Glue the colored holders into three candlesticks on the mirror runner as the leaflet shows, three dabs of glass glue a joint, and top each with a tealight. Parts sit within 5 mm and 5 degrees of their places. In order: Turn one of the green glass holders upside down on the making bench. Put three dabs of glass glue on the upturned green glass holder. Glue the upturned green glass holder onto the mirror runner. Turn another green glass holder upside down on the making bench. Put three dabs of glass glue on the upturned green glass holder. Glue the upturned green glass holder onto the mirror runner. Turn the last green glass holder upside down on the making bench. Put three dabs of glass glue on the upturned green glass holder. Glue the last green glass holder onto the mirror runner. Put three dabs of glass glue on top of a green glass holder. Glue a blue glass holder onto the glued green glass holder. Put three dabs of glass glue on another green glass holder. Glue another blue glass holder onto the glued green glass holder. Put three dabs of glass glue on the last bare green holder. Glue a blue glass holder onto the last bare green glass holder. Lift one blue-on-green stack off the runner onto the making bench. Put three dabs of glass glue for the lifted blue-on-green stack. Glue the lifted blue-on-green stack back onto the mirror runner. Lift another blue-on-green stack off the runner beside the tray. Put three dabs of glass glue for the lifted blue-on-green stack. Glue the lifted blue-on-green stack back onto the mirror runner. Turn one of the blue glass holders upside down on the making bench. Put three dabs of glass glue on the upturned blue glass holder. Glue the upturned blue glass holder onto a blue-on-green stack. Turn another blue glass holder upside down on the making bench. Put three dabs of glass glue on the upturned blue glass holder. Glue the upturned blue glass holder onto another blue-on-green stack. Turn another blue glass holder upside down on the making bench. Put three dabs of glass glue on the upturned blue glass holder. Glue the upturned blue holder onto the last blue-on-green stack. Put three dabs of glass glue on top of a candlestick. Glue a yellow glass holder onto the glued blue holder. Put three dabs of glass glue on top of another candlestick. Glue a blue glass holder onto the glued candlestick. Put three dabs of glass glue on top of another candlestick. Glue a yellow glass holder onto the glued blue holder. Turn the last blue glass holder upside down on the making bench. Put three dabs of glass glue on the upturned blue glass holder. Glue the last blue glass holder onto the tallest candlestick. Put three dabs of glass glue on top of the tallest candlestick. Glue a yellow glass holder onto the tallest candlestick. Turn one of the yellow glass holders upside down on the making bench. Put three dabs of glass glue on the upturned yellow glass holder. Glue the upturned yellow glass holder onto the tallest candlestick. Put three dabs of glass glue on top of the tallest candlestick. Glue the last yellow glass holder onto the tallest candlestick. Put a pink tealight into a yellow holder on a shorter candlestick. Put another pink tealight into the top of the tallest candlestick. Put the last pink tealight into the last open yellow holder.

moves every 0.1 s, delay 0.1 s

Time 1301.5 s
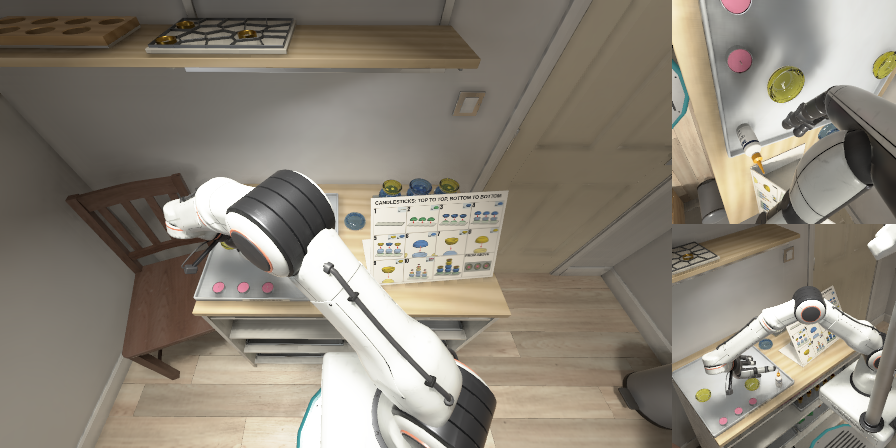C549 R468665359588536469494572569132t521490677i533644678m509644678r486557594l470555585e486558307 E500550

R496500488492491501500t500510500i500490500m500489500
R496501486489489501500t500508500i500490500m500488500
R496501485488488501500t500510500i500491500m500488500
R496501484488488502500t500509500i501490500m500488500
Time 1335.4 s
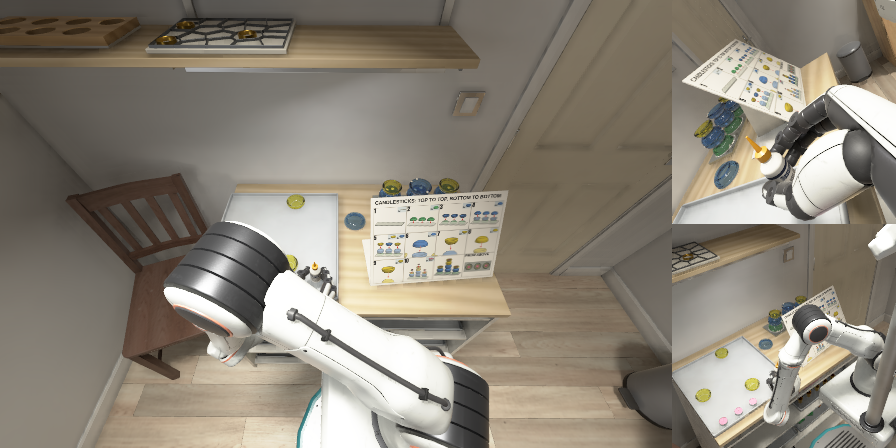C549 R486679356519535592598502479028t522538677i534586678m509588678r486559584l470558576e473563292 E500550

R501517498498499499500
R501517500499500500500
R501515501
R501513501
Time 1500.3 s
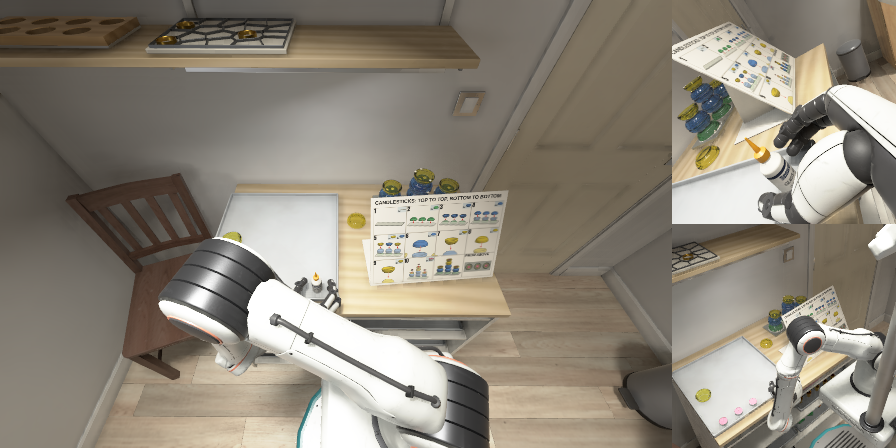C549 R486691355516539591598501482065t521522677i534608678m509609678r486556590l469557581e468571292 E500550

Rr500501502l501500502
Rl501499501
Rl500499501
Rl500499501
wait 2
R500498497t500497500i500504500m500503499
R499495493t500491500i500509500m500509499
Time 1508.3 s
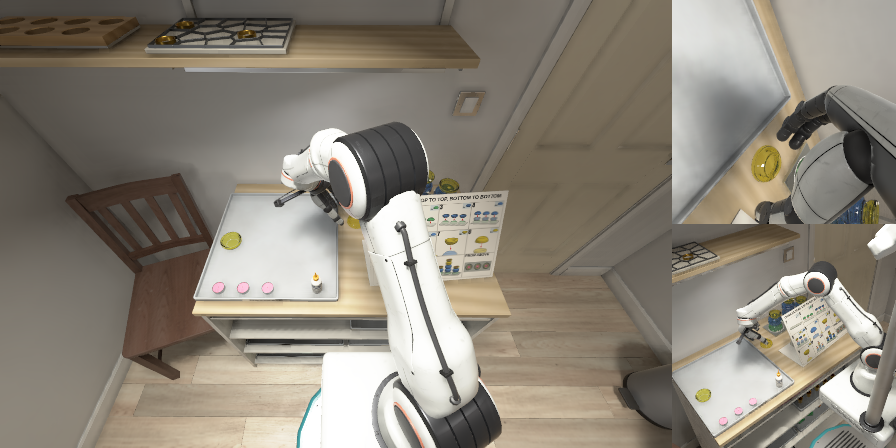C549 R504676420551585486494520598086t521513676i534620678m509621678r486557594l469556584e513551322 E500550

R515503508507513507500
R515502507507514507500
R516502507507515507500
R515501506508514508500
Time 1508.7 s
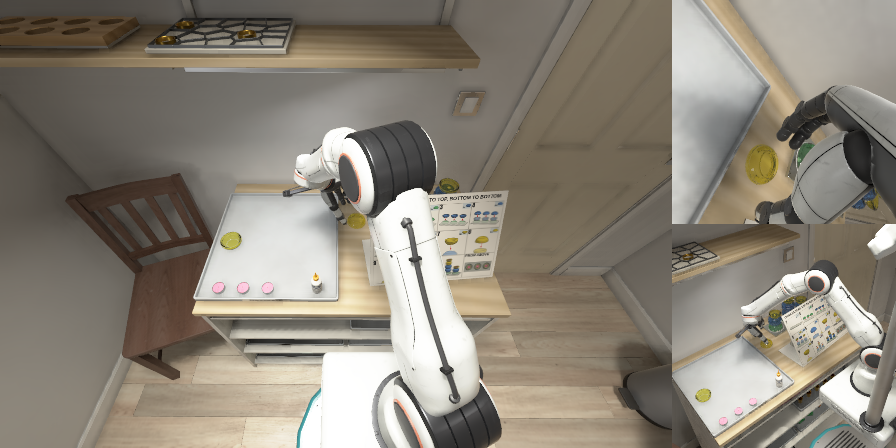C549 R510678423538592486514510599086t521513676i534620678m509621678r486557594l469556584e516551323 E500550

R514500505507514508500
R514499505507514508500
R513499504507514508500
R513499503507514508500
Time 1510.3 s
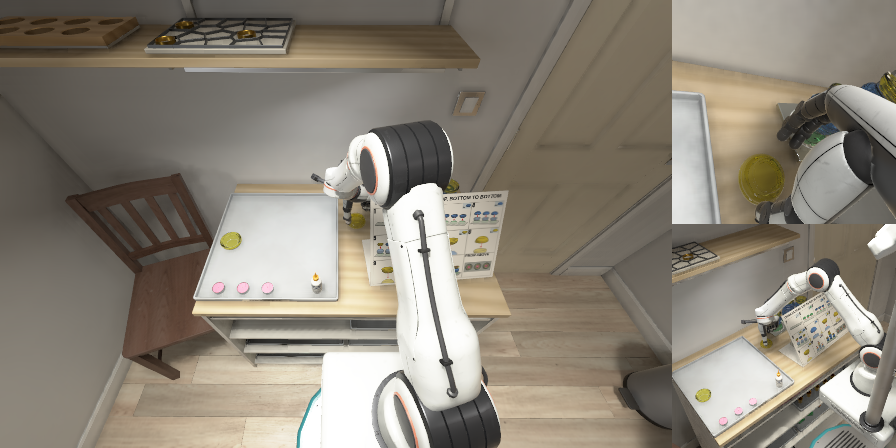C549 R522689430501600501564498577086t521513676i534620678m509621678r486557594l469556584e523553328 E500550

hold
hold
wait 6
R501502499
R501506499499500500500
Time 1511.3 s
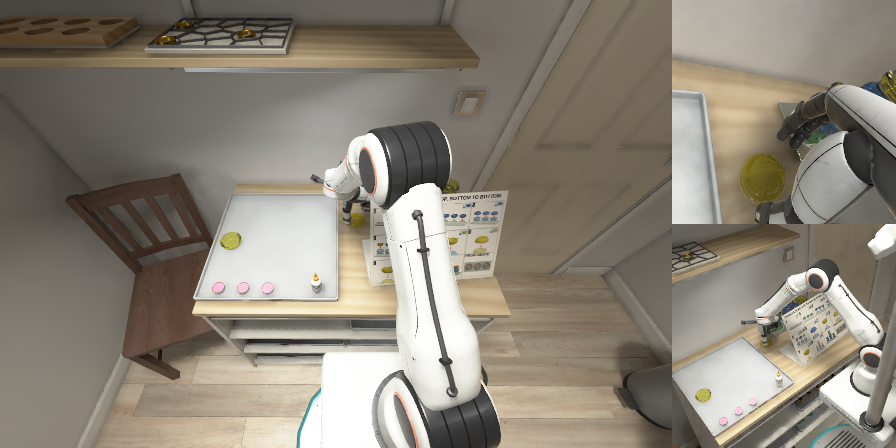C549 R521690430501600502564498577086t521513676i534620678m509621678r486557594l469556584e523554329 E500550

R501510499
R500511499
R500512499
R500510500
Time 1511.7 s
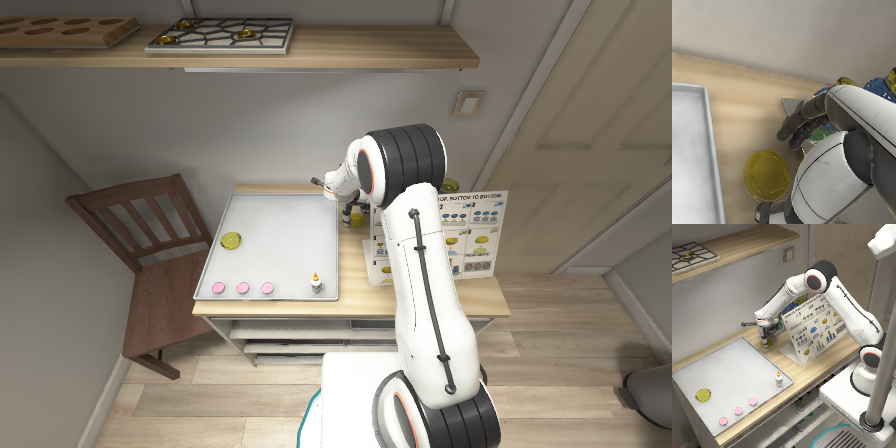C549 R521694429501600500564499577086t521513676i534620678m509621678r486557594l469556584e522556331 E500550

R501508499
R501506499
R501504499
R501502499
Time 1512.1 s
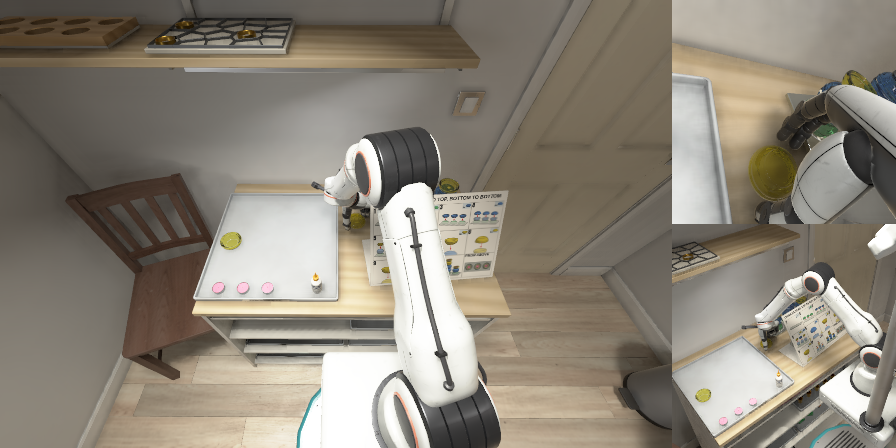C549 R521698430501600500564499577086t521513676i534620678m509621678r486557594l469556584e522558333 E500550

hold
hold
hold
Rt500508500i500494500m500495500
hold
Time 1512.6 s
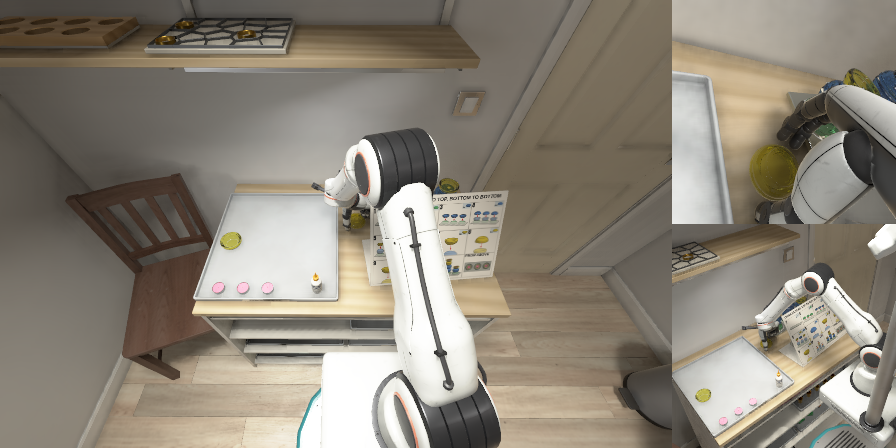C549 R522699430501600501564499577086t521513676i534620678m509620678r486557594l469556584e522559333 E500550

Ri500495500m500495500
Rt500504500i500495500m500495500
Rt500503500i500495500m500495500
Rt500503500i500495500m500495500
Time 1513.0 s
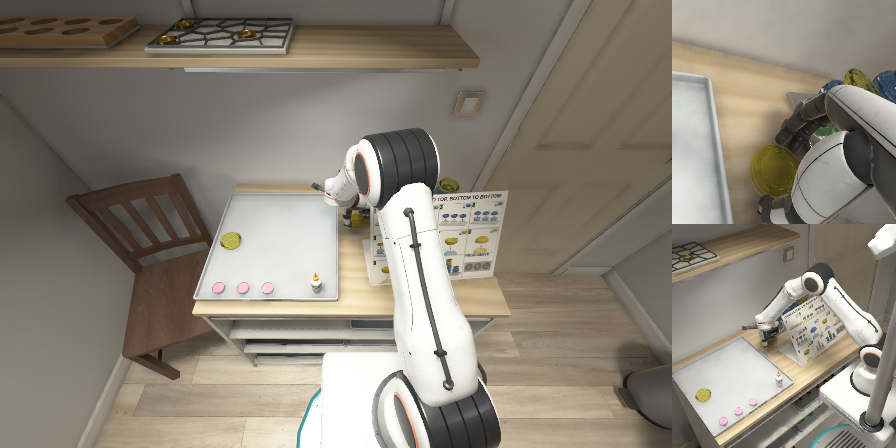C549 R521699430501600501564499577070t521521676i534612678m509613678r486557594l469556584e522559333 E500550

Rt500499500i500500501m500495500
Ri500501500m500495500
Rt500501500i500499500m500499500
Rt501508499i499496499m500498499r500500498l501500499
Rt501513499i499494499m500497498r500500496l501501496
Rt501514499m500495499r500500496
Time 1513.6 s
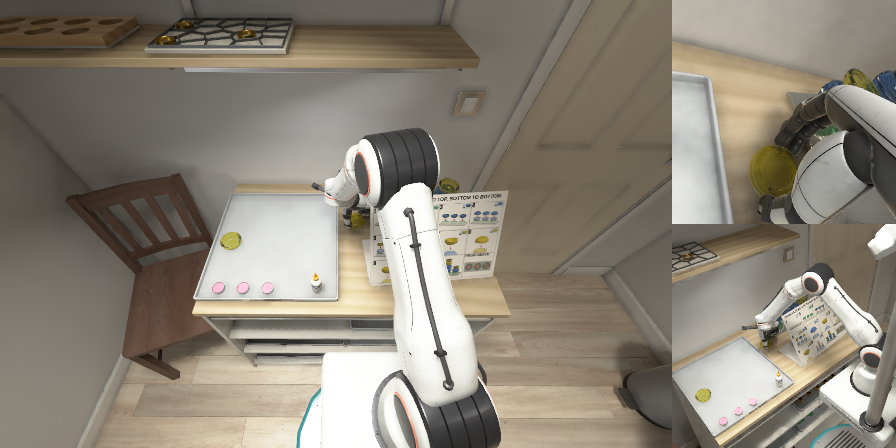C549 R521699430501600501564499577066t521522676i533610678m509609678r486557592l470556584e522559333 E500550

Ri500494500m500494499r500500496l501501496
Ri500493500r500500496l501501497
Rr500501496l500501497
Rt500512499r500501496l500501497
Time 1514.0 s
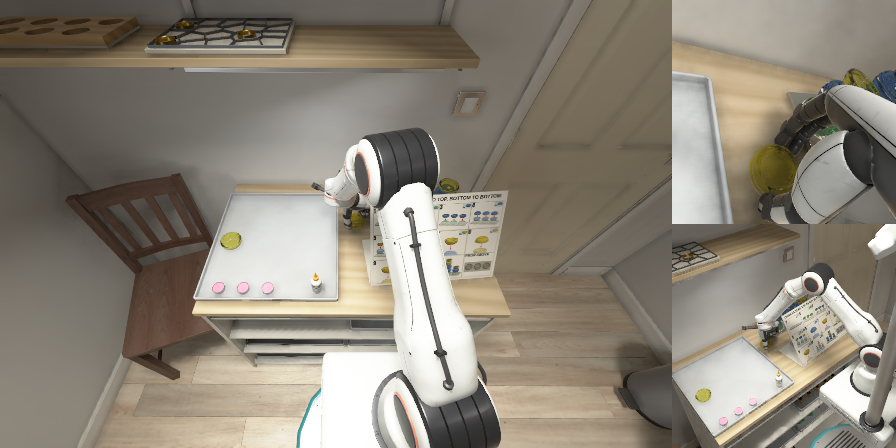C549 R521699430501600501564499577065t521523676i534610678m509608678r486557587l470557578e522559333 E500550

R500498499
R500495499r499501496l500501497
R501490499
R501484499r500501497l500501497
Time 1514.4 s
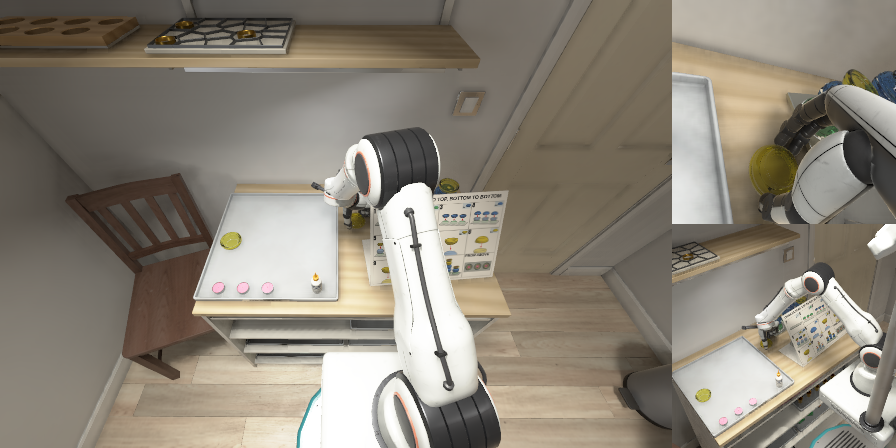C549 R521697429501600501564499577065t521523677i534609678m509608678r486558582l469559575e522558333 E500550

R501480499r500502498
R502477501
R505474504500499501500
R509470507499497500500r499502499
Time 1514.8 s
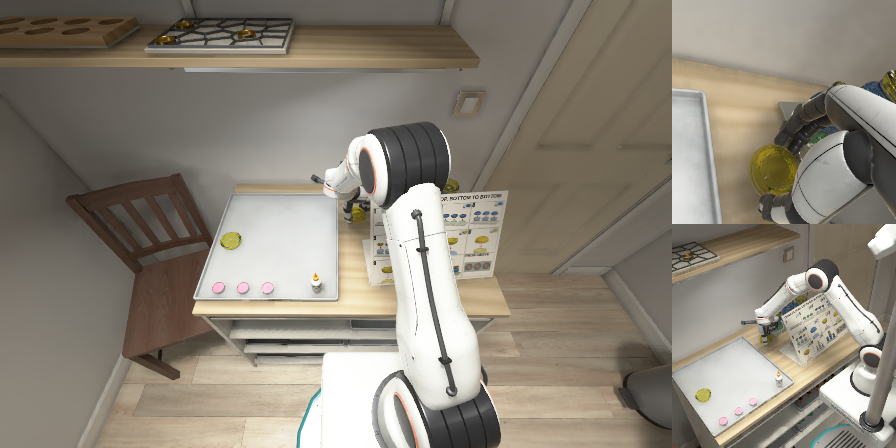C549 R522689430501600501564499577065t521523677i534609678m509608678r486560580l469559573e523554329 E500550

R513463510500496500500
R514460513500495500500
R516459516500495500500
R518462516500495500500
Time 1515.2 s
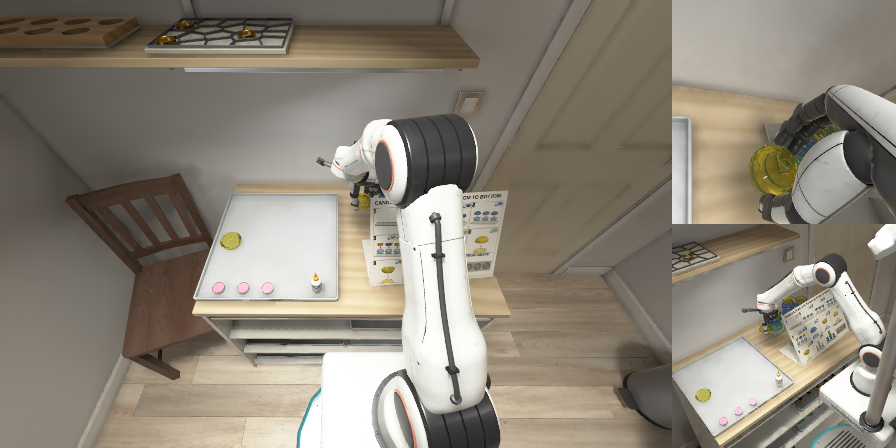C549 R527674435501600501559499581065t521523677i534609678m509608678r485561580l469560572e527549324 E500550

R522466515500494501500
R528471513500494501500
R535474512500494500500
R539478510500494500500
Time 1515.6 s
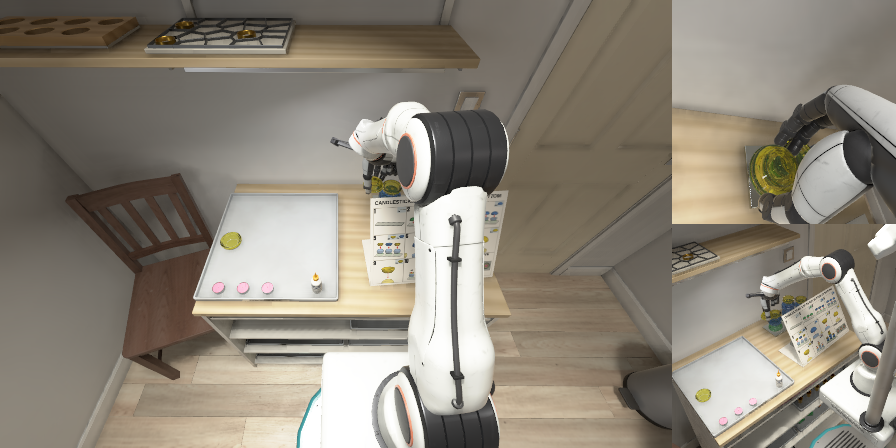C549 R538660442500600500552500586065t521523677i534609678m509608678r485561580l469560572e533546321 E500550

R540480510501494500500
R541481510501494500500
R539484508501495500500
R535489506501497500500
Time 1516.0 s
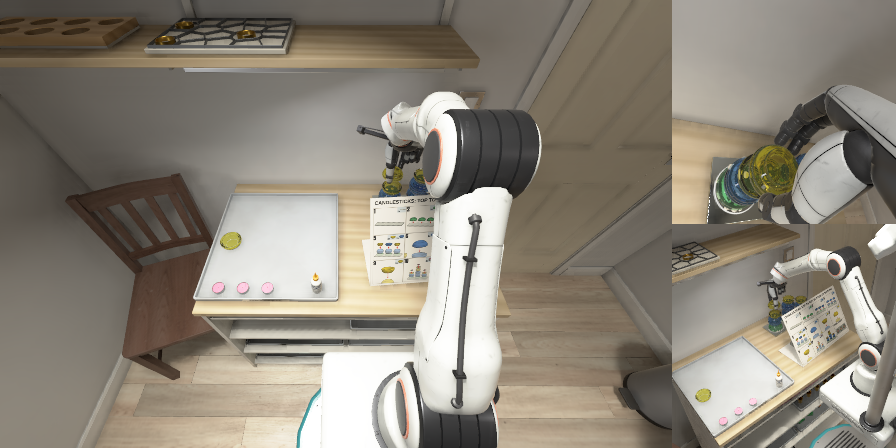C549 R555652447500600500543500590065t521523677i534609678m509608678r485561580l469560572e541545320 E500550

R532493504t502513498
R529497502
R528499502500501500500
R526499502500502500500
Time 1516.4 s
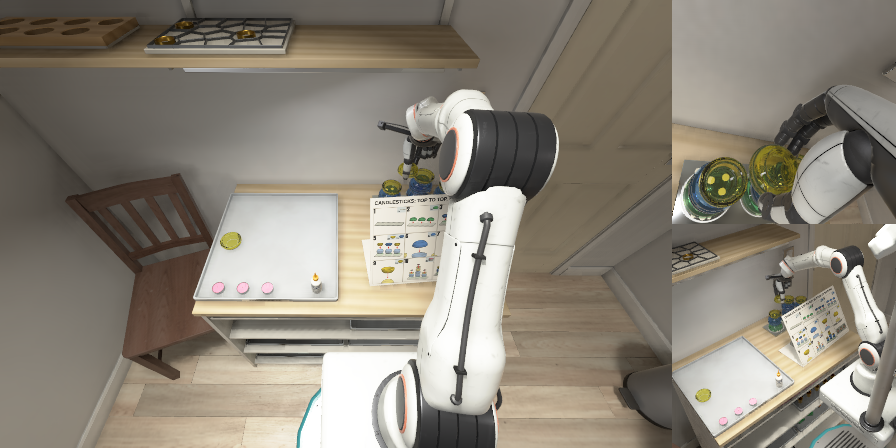C549 R568650449500600500542500591064t522523676i534610678m509608678r485561580l469560572e546546321 E500550

R523499501501503500500
R520498500501503499500
R514499499500504499500
R510501499500505499500
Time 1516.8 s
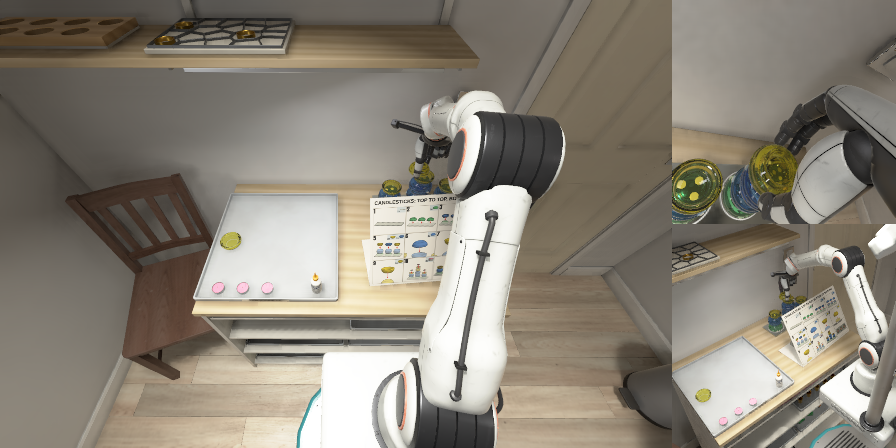C549 R578650449500600500545500589064t522523676i534610678m509608678r485561580l469560572e549547323 E500550

R507502499500505500500
R506501498500505500500
R506501498501505499500
R505501499501504499500
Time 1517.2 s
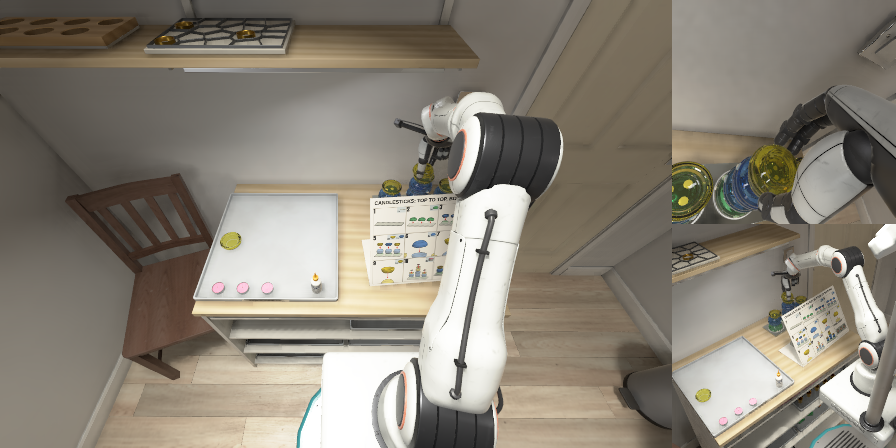C549 R581651449500600500552500585064t522523676i534610678m509608678r485561580l469560572e550548324 E500550

R505501499500504500500
R504500499499504500500
R503500499
R501500499500501499500
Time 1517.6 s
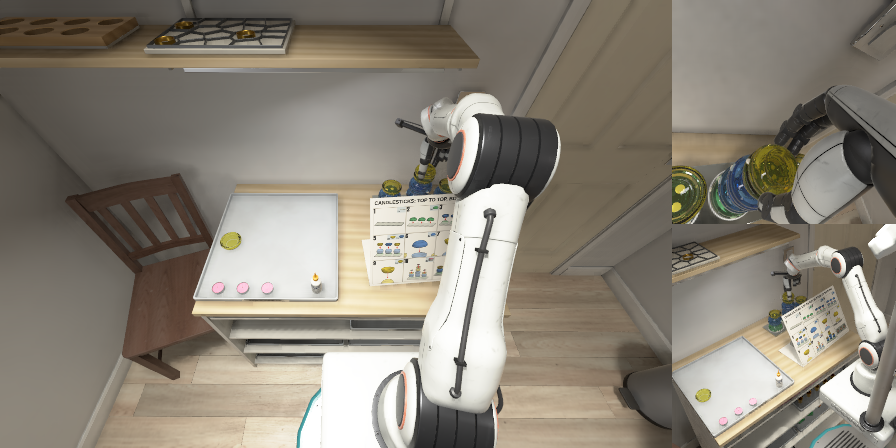C549 R583652449500600500557500582064t522523676i534610678m509608678r485561580l469560572e550549325 E500550

hold
hold
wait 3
R499499499
hold
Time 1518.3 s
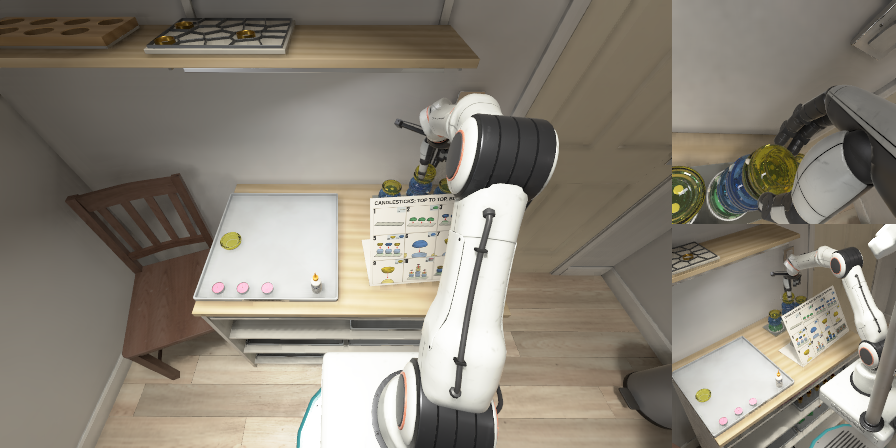C549 R583652449501600500557499582064t522523676i534610678m509608678r485561580l469560572e550549325 E500550

hold
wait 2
R500501499t500512499i499493499m500495499
R500502499
R499503499
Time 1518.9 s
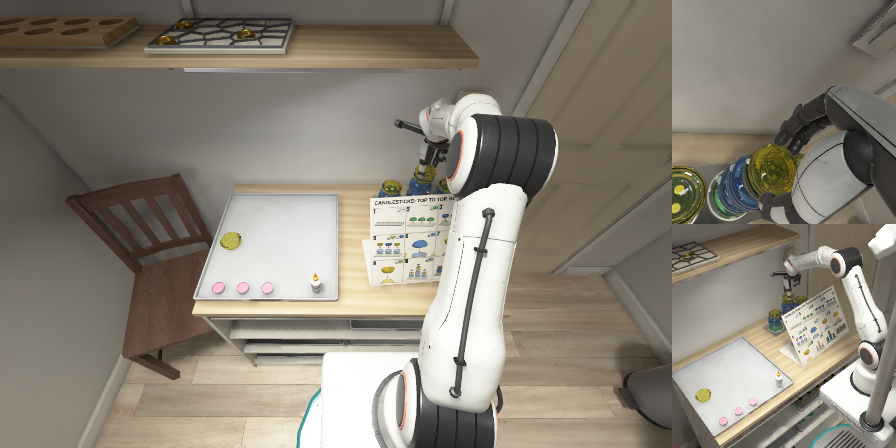C549 R583653449501600500557499582064t522523676i534610678m509608678r485561580l469560572e550549325 E500550

R499502499
R500502499
R500501499
R500502499
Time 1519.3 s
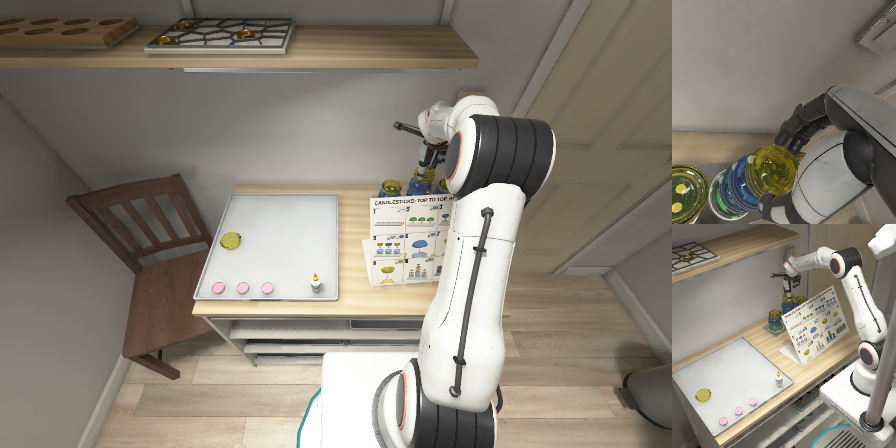C549 R583654449501600500557499582064t521523677i534609678m509608678r485561580l469560572e550550325 E500550

R500503499
R500499499
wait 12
Rt502510499i499495499m500497500
R500499499t502509499m500498500
Rt501508499i499496499
Rt501507500
Ri499496500m500498500
Rt501506499i500497500r500499501l500499501
Rl501499501
Rr500499502l501499502
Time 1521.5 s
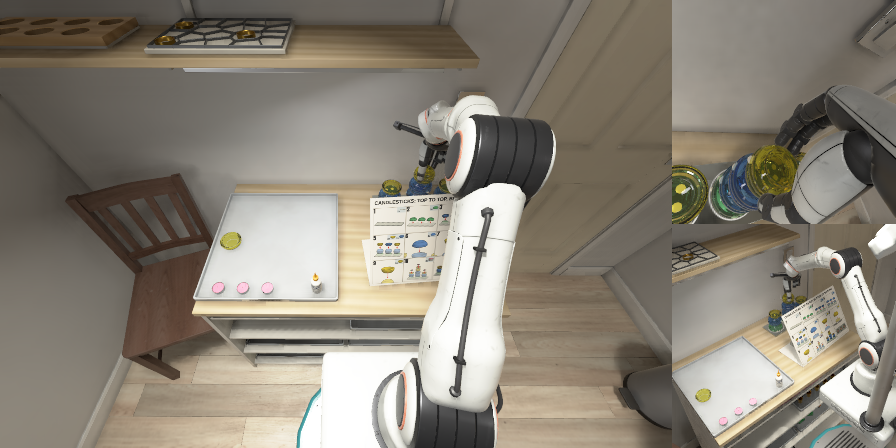C549 R583654449501600500557499582065t521522677i533610678m509609678r485561580l469559573e550550326 E500550

Rt501506500
Rm500499500
Rr500500501l501500501
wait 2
Rt501503500i500499500
R500499499t500500499i500500501m500499500l500500499
R500498499t500499500i500501500m500501500r500500499
Rt500498500i500502500m500502500
Rt500498500i500503499m500503500
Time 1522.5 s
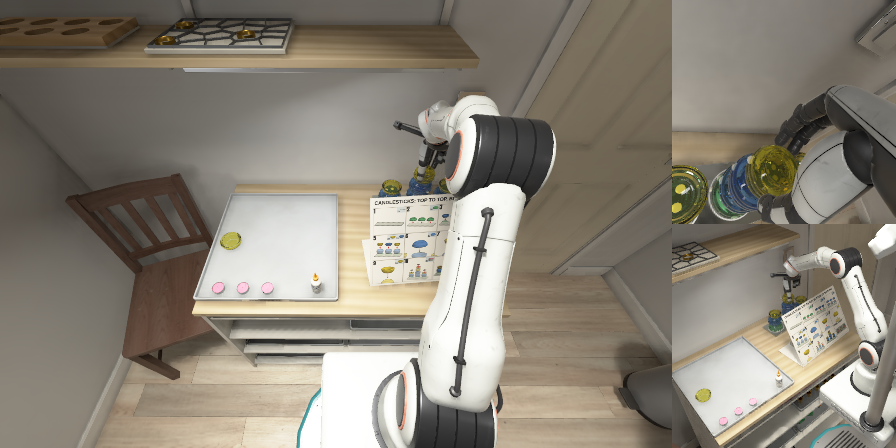C549 R583654449501600500557499582068t521521677i534611678m509609679r486560582l469558574e550550325 E500550

Rt500497500i500503500m500503500
Rt500493500i500508500m500509500r500498504l500500504
Rt500493500m500509499r500496505l500499505
Ri500505500r500498508
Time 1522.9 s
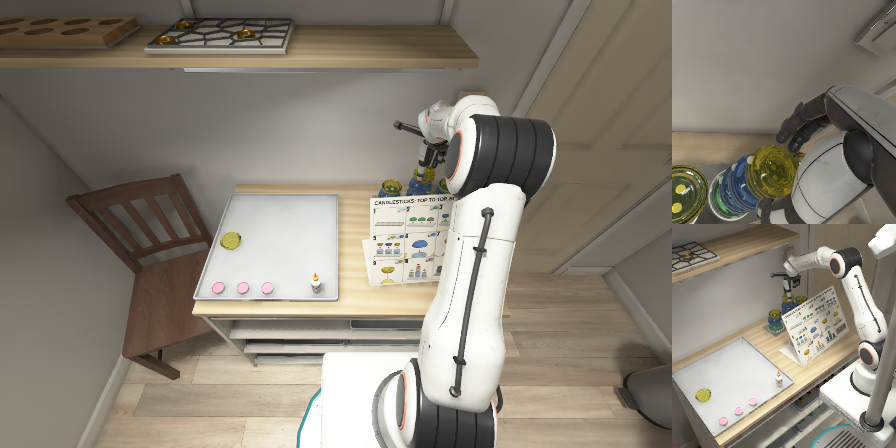C549 R583654449501600500557499582080t521516677i534617678m509616679r486558584l469558576e550549325 E500550

Rr500500506l500500502
Rr500501505l501500502
Rr500500503l501500502
Rr500500502l500500502
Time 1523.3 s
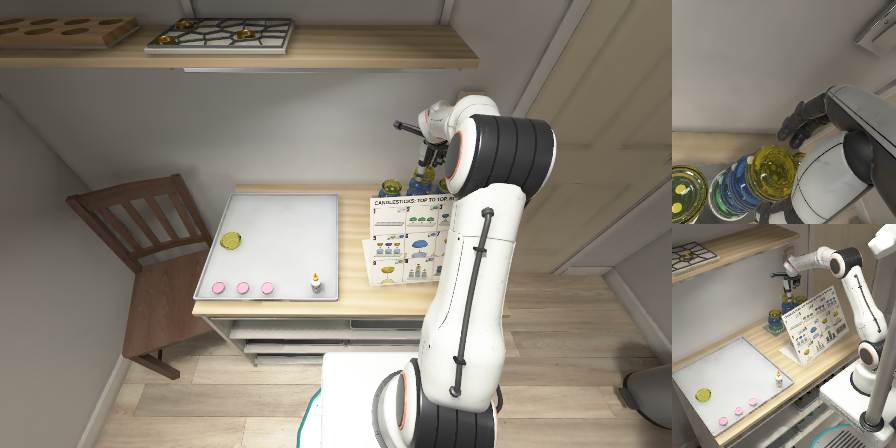C549 R583654449501600500557499582087t521512677i534620678m509621678r486557592l469557580e550549325 E500550

R500497498l500500502
R500496498r500500501
R500494499500499501500l501499501
R500494499500497501500l501499501
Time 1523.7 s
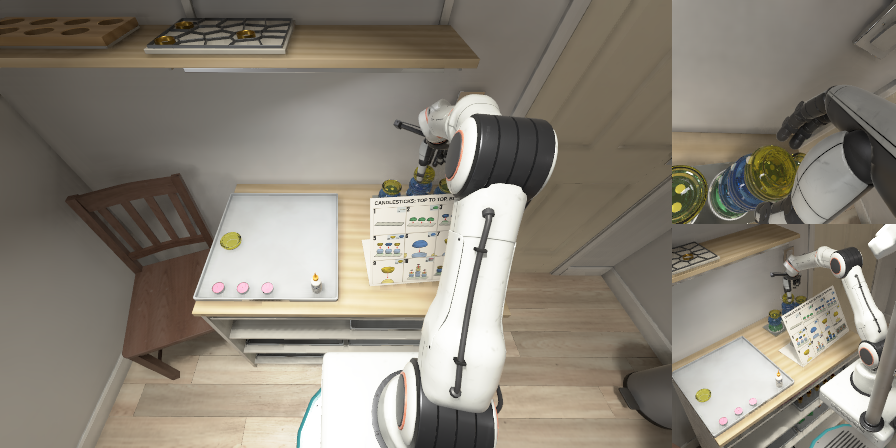C549 R583653449501600500557499582087t521512677i534620678m509621678r486557594l469557583e550549325 E500550

R500493499500496500500
R499493499500495500500l500499501
R499493499501495500500l500499501
R500494499501494500500
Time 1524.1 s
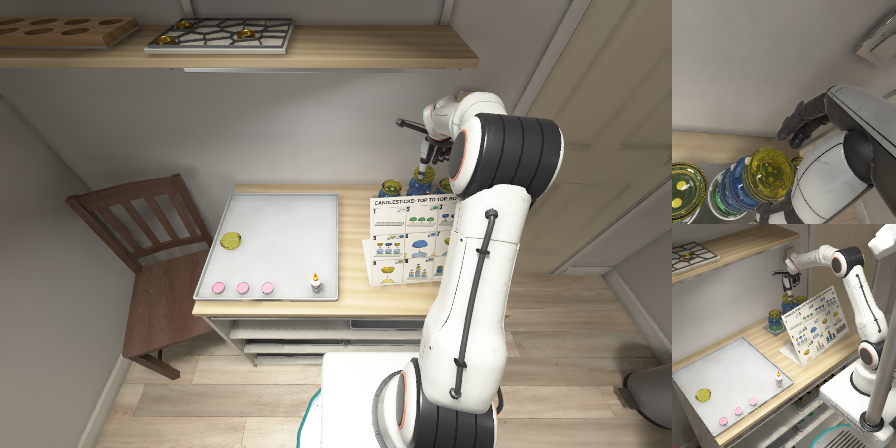C549 R582650449500600500552500586087t521512677i534620678m509621678r486557594l469556584e551548324 E500550

R500495498500494500500
R501495499500494500500
R501495499500494501500
R500495499500494501500
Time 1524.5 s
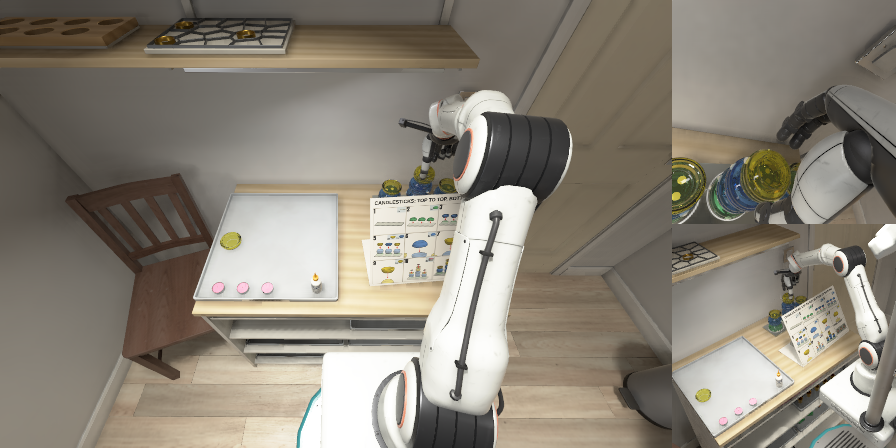C549 R583649449501600500543499590087t521512677i534620678m509621678r486557594l469555584e551547323 E500550

R499496499501495500500
R499496499501496500500
R500497498500497501500
hold
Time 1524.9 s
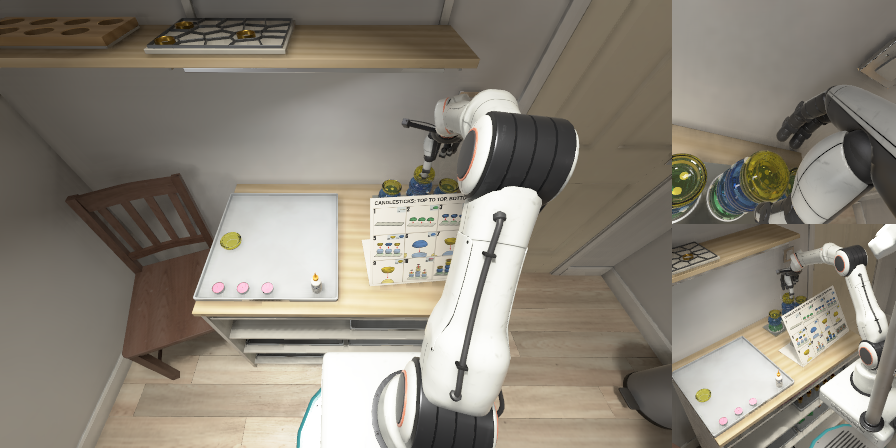C549 R582647449500600501537499593087t521512677i534620678m509621678r486557594l469555584e552547322 E500550

R500498499
R500499499500500500500
hold
R500499499
hold
R497499499
R494499499
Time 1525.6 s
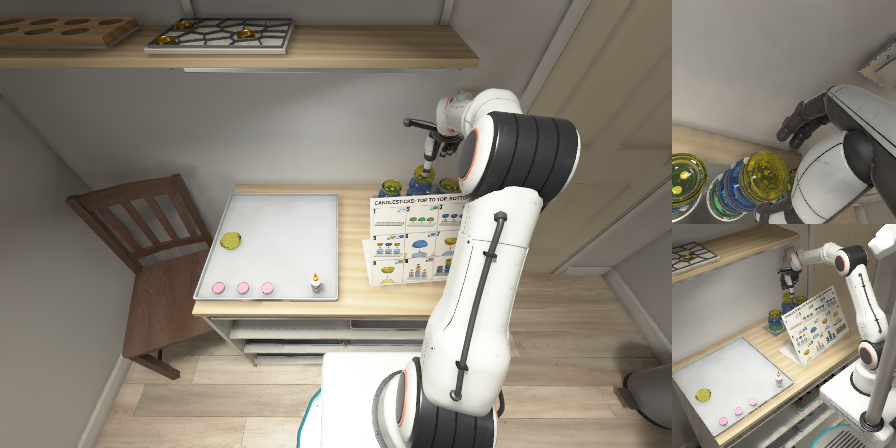C549 R582647449500600501536500593087t521512677i534620678m509621678r486557594l469555584e553547322 E500550

R489498500
R484498500
R479499498
R476501496
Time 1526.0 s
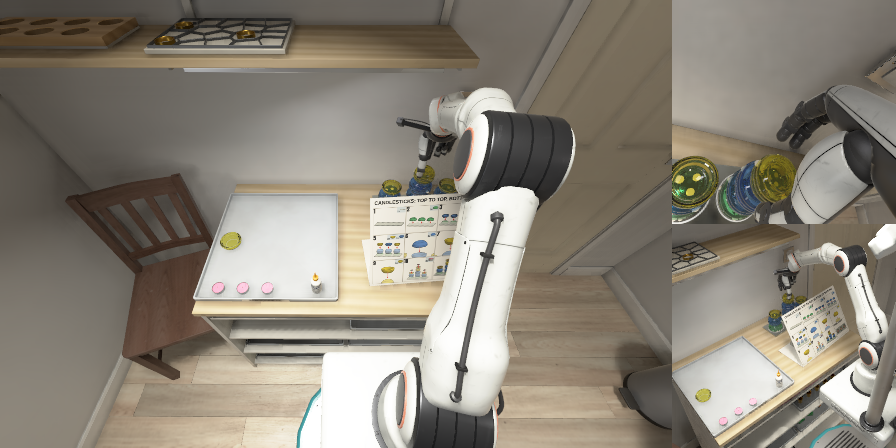C549 R577647449500600501536500593087t521512677i534620678m509621678r486557594l469555584e551546321 E500550

R470503493
R467506491499501500500
R463507488498503500500
R461509486497505501500
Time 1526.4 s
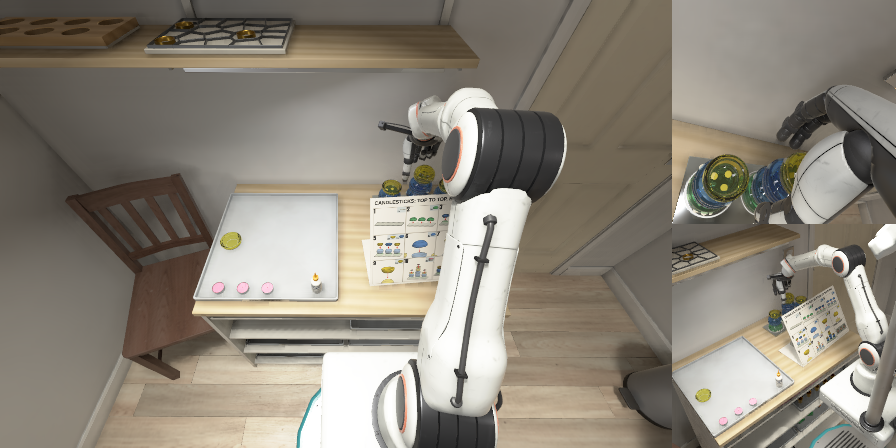C549 R563649447500600500538500593087t521512677i534620678m509621678r486557594l469555584e546544319 E500550

R458512483496508501500
R455513481495510500500
R453512478496511499500
R452510476496511498500
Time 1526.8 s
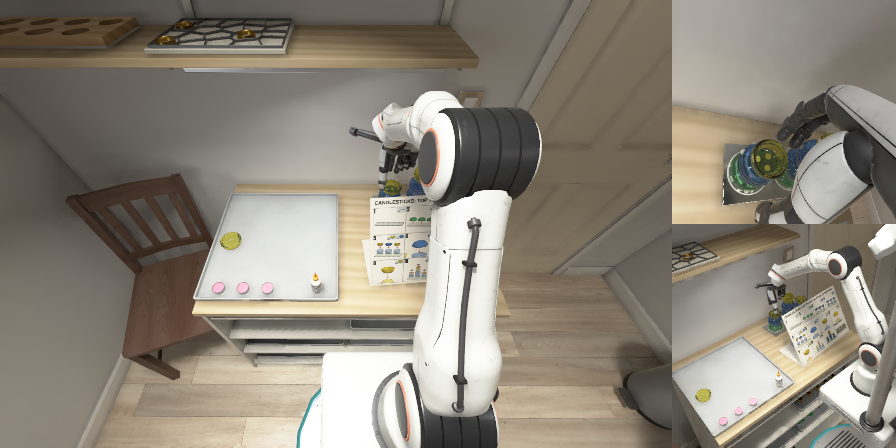C549 R545654439499600495549505587087t521512677i534620678m509621678r486557594l469555584e539543318 E500550

R452507474497510496500
R453504473497508494500
R454501471497505492500
R457499470496501490500
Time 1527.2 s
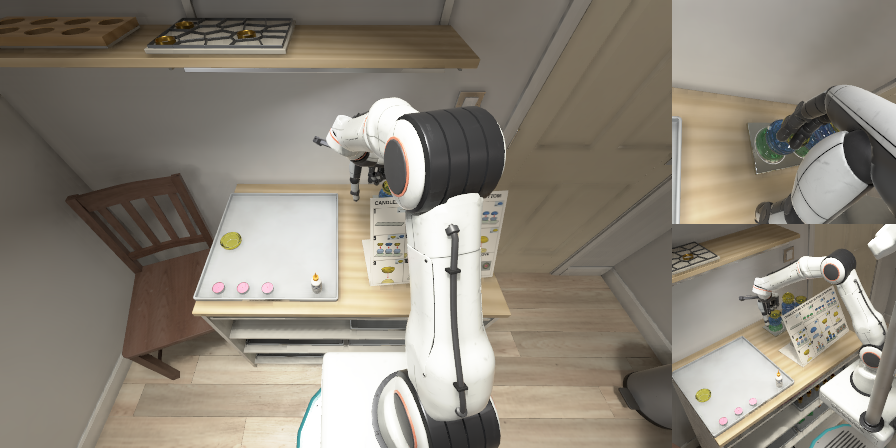C549 R524657428505600492561503579087t521512677i534620678m509621678r486557594l469555584e529542316 E500550

R460498469494496490500
R464497470492493490500
R470496472490490491500
R475496475489488492500
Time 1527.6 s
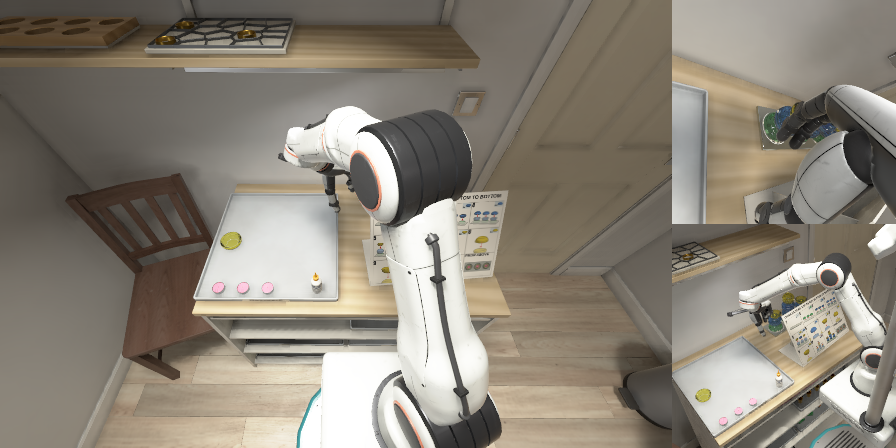C549 R508656415522597486557499582087t521512677i534620678m509621678r486557594l469555584e519542313 E500550

R481496476488488494500
R484497477488488495500
R485497478487488495500
R486498480488488495500
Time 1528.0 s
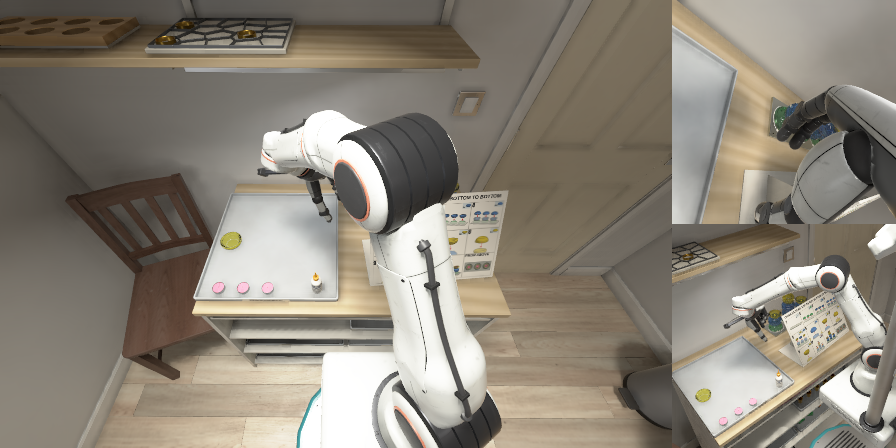C549 R500654405535591476541508591087t521512677i534620678m509621678r486557594l469555584e515542310 E500550

R488498482488487496500
R490498483488487497500
R492497484488488498500
R493497484488488497500
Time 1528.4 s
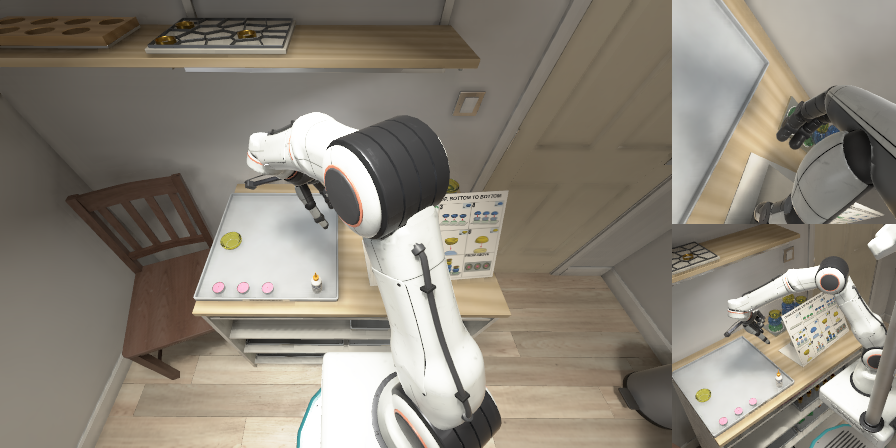C549 R495653397546583469523523595087t521512677i534620678m509621678r486557594l469555584e513542309 E500550

R492497484488487497500
R492498484489487498500
R493498485489488498500
R493498485489488498500
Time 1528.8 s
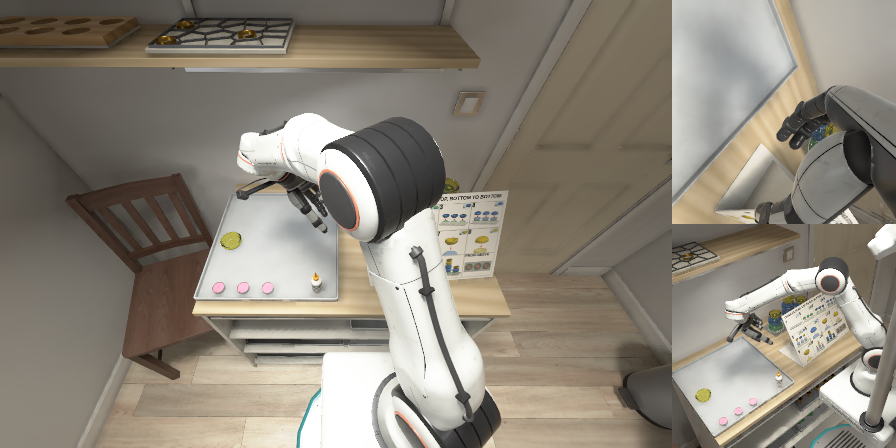C549 R492652390557575465506538592087t521512677i534620678m509621678r486557594l469555584e512542308 E500550

R492498486489487498500
R493498487489487499500
R495497488489487499500
R495497489489486499500
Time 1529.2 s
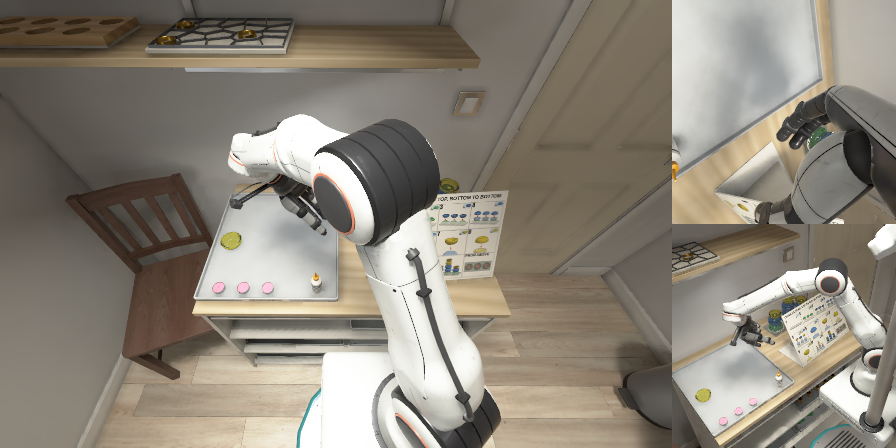C549 R489651385566567466490554584087t521512677i534620678m509621678r486557594l469555584e510542307 E500550

R495498490490487499500
R494498489490487500500
R495498489490487500500
R496498489490486499500
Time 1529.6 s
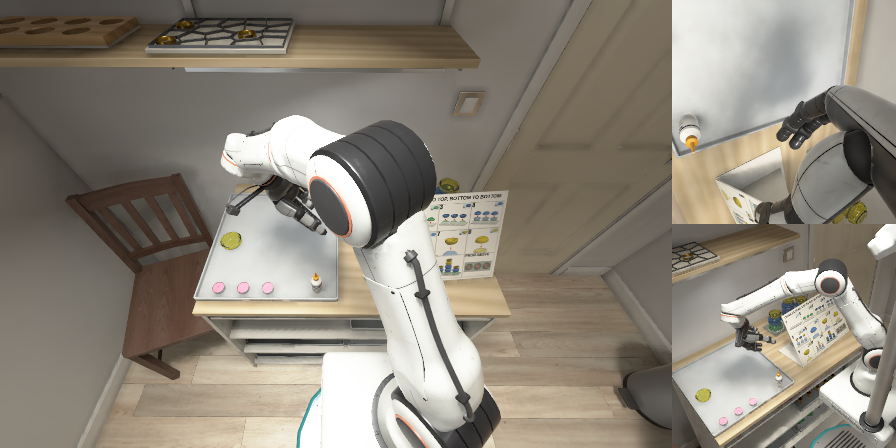C549 R486650381574561471474566571087t521512677i534620678m509621678r486557594l469555584e509542306 E500550

R495498490490486499500
R494498490490487500500
R495498491490487500500
R496499491490486500500
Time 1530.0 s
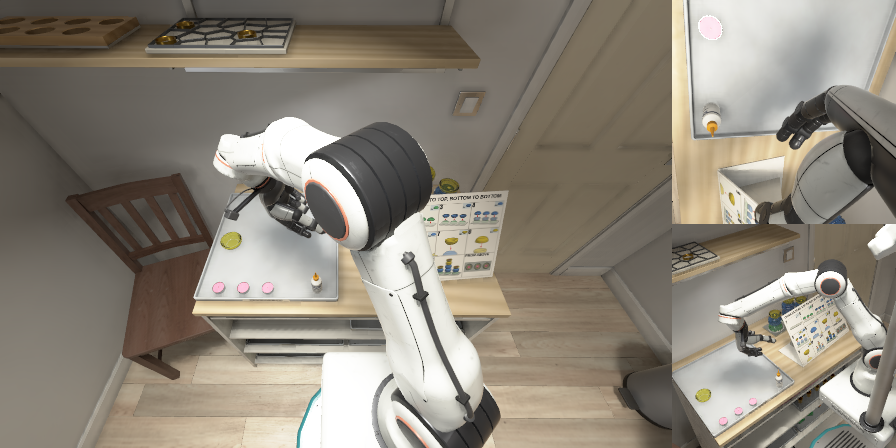C549 R484649377580556479461576553087t521512677i534620678m509621678r486557594l469555584e508542306 E500550

R495500492491486500500
R495500493491487501500
R495500493491486501500
R495500493491485501500
